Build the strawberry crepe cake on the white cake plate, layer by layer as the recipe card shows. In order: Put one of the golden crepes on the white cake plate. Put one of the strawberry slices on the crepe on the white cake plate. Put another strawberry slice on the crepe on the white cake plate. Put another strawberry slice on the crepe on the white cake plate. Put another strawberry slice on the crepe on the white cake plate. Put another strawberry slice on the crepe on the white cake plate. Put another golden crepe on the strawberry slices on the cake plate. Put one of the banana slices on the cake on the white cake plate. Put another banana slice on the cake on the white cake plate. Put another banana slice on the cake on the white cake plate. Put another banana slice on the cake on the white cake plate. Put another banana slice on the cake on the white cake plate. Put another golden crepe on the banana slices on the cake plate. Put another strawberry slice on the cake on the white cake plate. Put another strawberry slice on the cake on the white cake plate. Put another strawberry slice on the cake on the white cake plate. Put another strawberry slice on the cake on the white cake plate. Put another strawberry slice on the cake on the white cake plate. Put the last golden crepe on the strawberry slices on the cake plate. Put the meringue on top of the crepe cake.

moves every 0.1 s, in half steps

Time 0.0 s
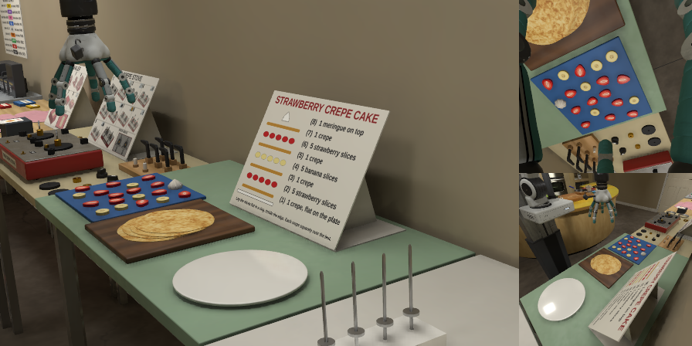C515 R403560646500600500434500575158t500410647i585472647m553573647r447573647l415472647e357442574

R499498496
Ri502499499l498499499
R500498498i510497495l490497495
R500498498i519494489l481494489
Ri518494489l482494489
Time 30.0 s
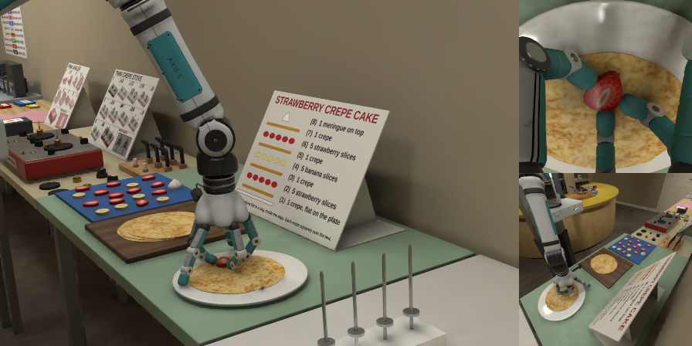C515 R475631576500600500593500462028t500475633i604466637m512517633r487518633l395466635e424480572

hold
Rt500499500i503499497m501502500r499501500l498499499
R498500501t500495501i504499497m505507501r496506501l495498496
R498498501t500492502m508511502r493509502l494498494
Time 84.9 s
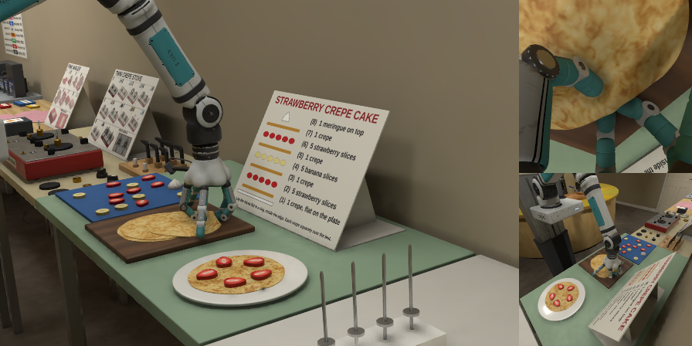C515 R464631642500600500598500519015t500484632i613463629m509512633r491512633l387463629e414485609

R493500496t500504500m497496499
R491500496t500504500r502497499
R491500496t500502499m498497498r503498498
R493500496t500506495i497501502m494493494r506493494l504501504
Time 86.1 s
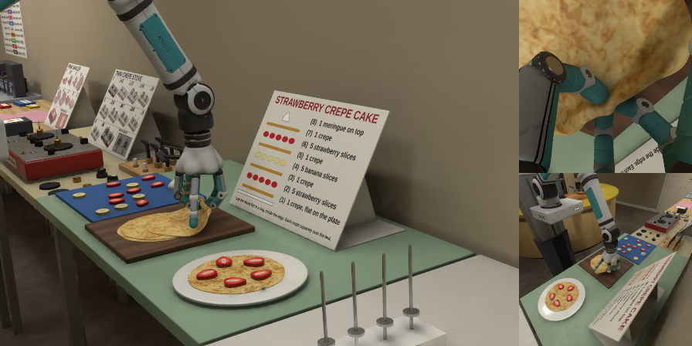C515 R460622641500600500598500519003t500490630i599468640m507507632r493506632l401468640e410477607

R492466498i494502503m494495495r506496495l505502503
R497484497t500504497
Ri495501502m495496496r505496496l504501502
R500498498i495501502l503501502
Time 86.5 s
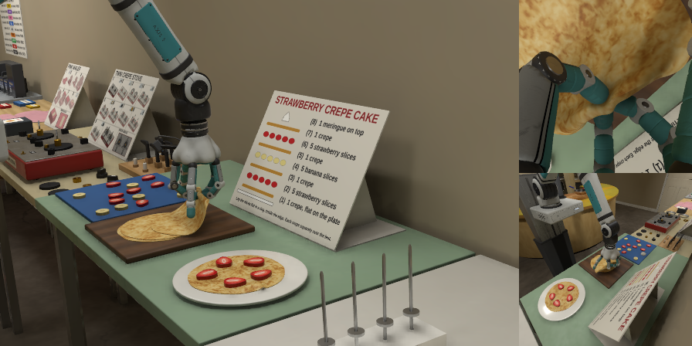C515 R459618641500600500598500519003t500490630i593470643m507507632r493506632l405469643e408474606

Rl503501501
Rt500504498
hold
Rl502501501
hold
R497488497500504500500t500503498m495497497r505497497
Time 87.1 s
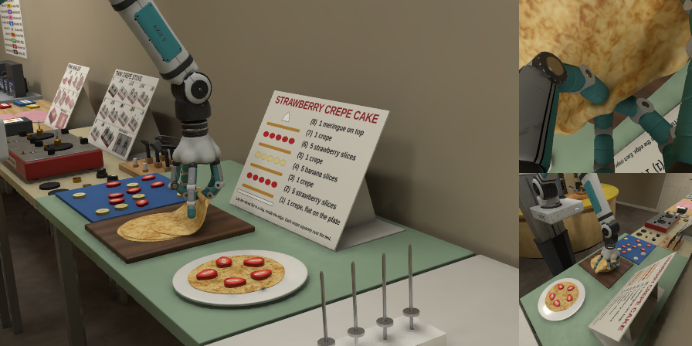C515 R459618641500600500598500519003t500490631i589471645m507507632r493506632l410471645e408474606

R491474494500512500500r504497497
R483452487500528500500t500502499m496497497l501500500
R472430479500542500500
R470418472500550500500r504498497
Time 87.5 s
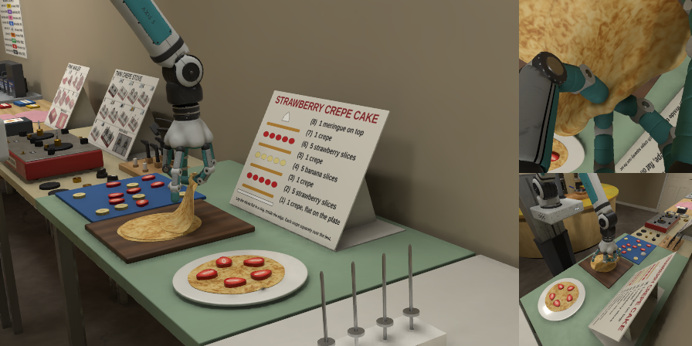C515 R455606638500600500600500495004t500490631i589471645m508507633r493507633l411471645e402466603

R472420464500556500500i501500500l499500500
R481436454500558502500m496498497l498499499
R492454442500558502500i502500500
R505474431500558502500i501500499l498499499
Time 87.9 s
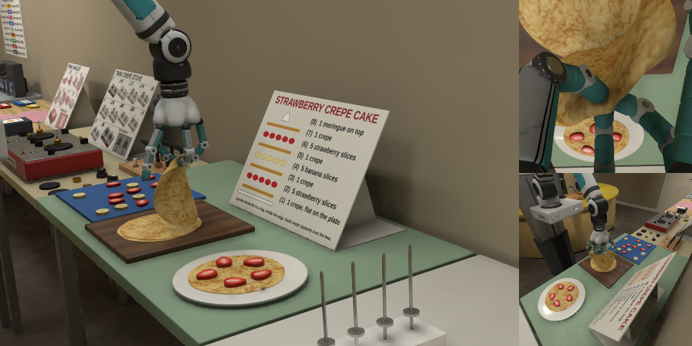C515 R452594628500600500588500453004t500490631i591470644m508507633r493507633l410470644e394455594

R512490422500558502500i501500499
R517500416500554500500
R524504413498550500500i502499499l499500499
R530508415498544500500t500501499r503498498
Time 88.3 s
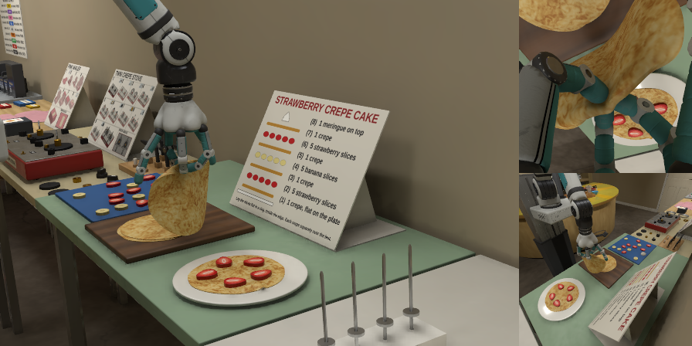C515 R455594612500600500566500425004t500490631i592470644m508507633r493507633l408470644e395453586

R536512416500534500500
R540514417500522500500l499500500
R544514418498512500500
R545514421498506500500t500502499
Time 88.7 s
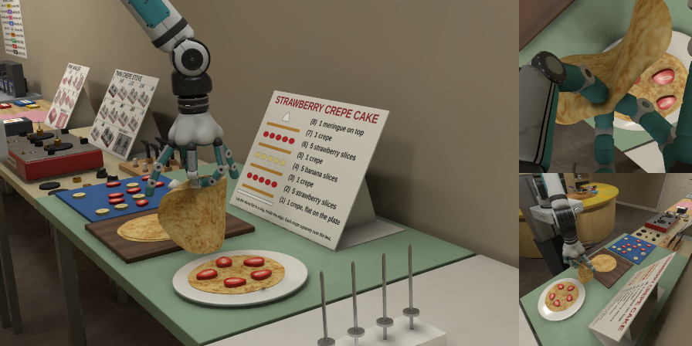C515 R466597592499600500550501414004t500490631i593470643m508507633r493507633l407470643e401456579

R543514420
R543516422
R542520424
R541528428
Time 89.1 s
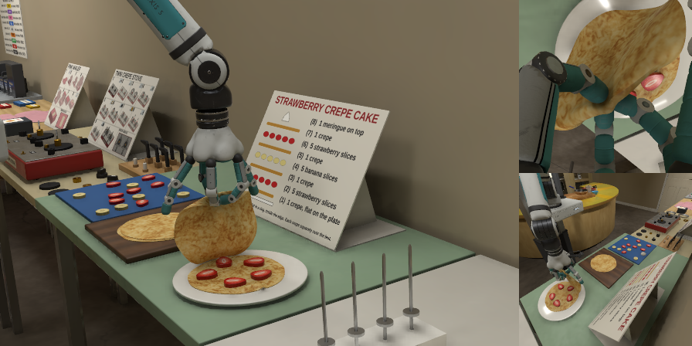C515 R475602575499600500550501413004t500490631i593470643m508507633r493507633l407470643e408461571

R536538433
R532544440
R528546445
R526546453
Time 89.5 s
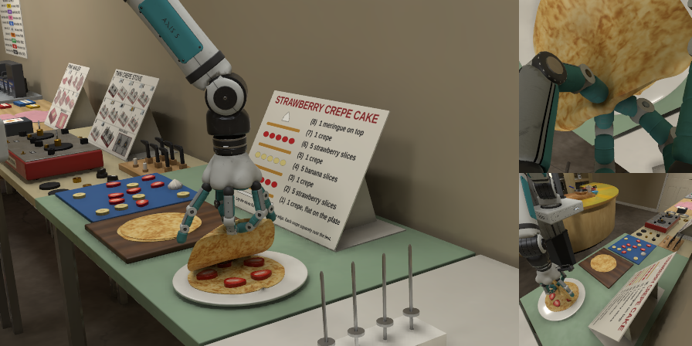C515 R482612563499600500550501413004t500490631i593470643m508507633r493507633l407470643e417470565

R523546458
R520546464
R514546469
R508540477
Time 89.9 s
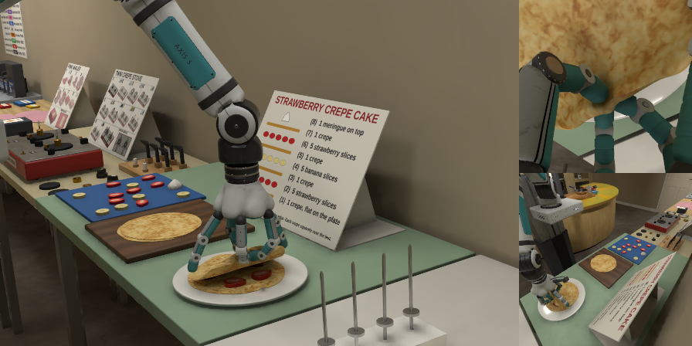C515 R487622555499600500550501413004t500490631i593470643m508507633r493507633l407470643e423479560

R503534488
R499522496
hold
hold
hold
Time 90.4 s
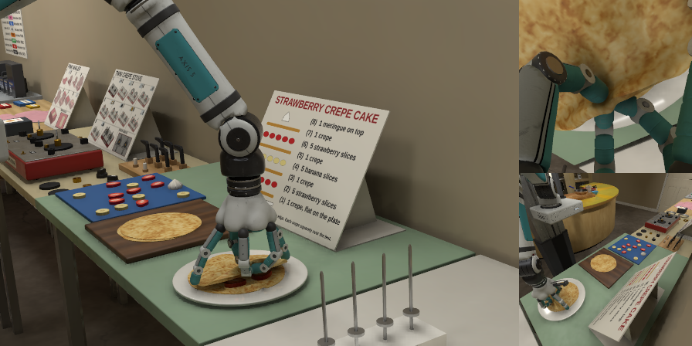C515 R487626554500600500550500413004t500490631i593470643m508507633r493507633l407470643e425483559

R498498500
Rt500501499i501500500m496498498l499499499
R499498498t500494501i506498497m501504500r499504500l494498496
R499496496t500484503i514495491m508514502r491514502l485495491
R505490489t500480503i515495490m509515501r487520502l484495489
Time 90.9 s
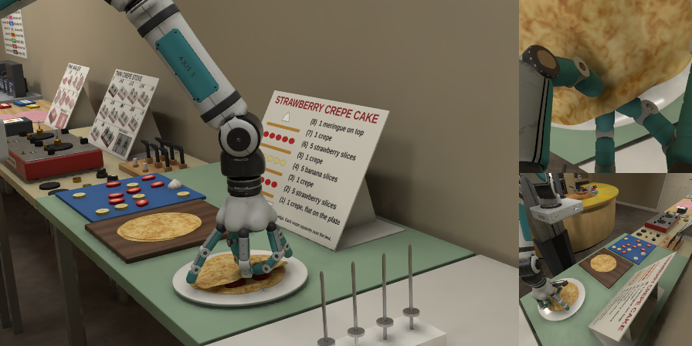C515 R488626553499600500550500413021t500479633i602467638m511514633r489514633l397466637e425483559

R512486478t500483503i512496491m510516502r489516502l488496491
R520484464t500490501i508498493m507511501r493510501l496499496
R524484455l494498494
R522488454l496499496
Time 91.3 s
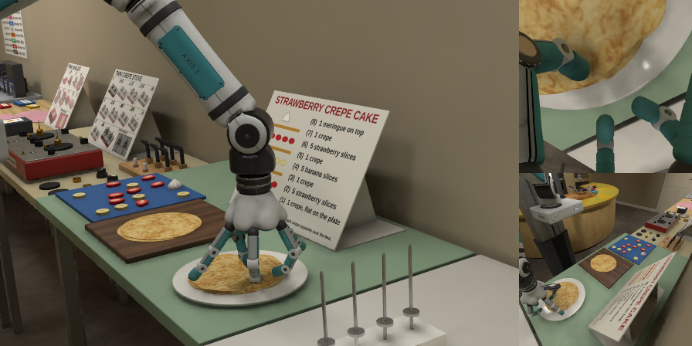C515 R492623546500600500550500413050t500466635i610464632m519527635r480527635l392465633e425484555

R518500463i504499496m501501500l498499498
R512520476i504499496l498499498
R505532487
R501524494l496499496
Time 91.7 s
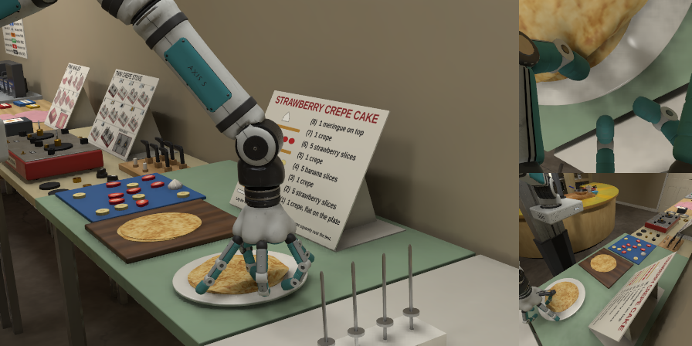C515 R495628540499600500550501413052t500466635i610464632m520528635r480528635l392465633e427489552

R499504498
R499482498
R498464500l498499498
R496462507
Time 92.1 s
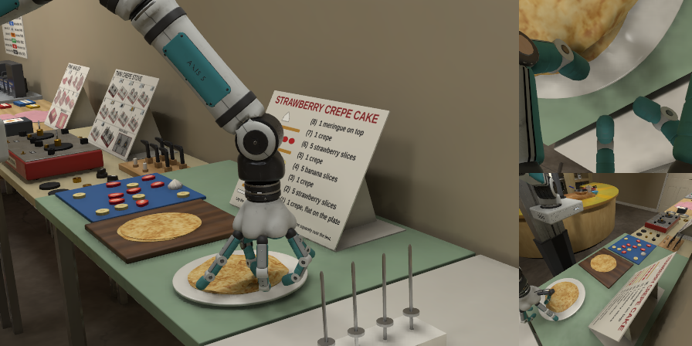C515 R496624540500600500550500413052t500466635i610464632m520528635r480528635l392465633e427488552

R490466522500496500500
R480474555500492500500
R469480583500490500500l496499496
R463488598500488500500
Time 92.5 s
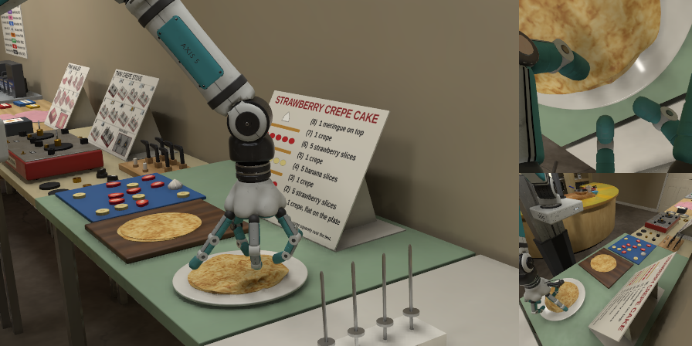C515 R492619551500600500554500416052t500466635i610465632m520528635r480528635l392465634e424481558

R464494602500488500500l497499498
R464498602500488500500l495499496
R462498602502488500500l496499496
R461498604502488500500l497499497
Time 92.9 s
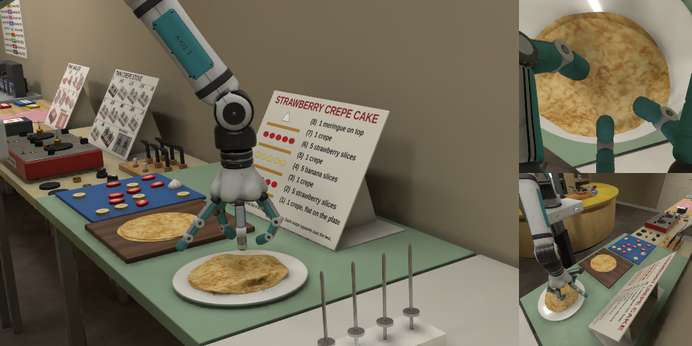C515 R483619576500600500562500422052t500466635i610465632m520528635r480528635l388464630e421476570

R463496604500488500500
R461498604500488500500
R462498602502488500500
R464498602502490500500
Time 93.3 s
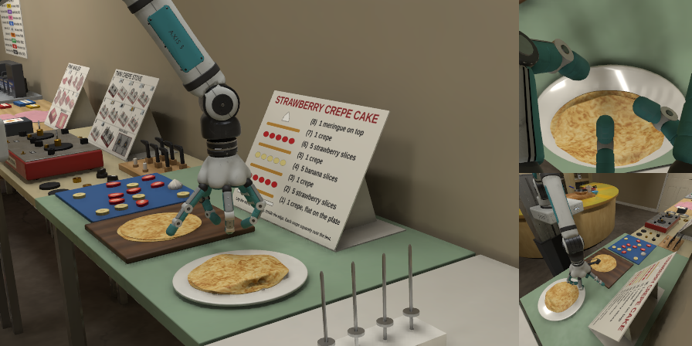C515 R476619596500600499568500427052t500466635i610465632m520528635r480528635l387463629e418474582

R464498602502490500500
R464500602502488500500
R464498602500488500500
R462498602500488500500
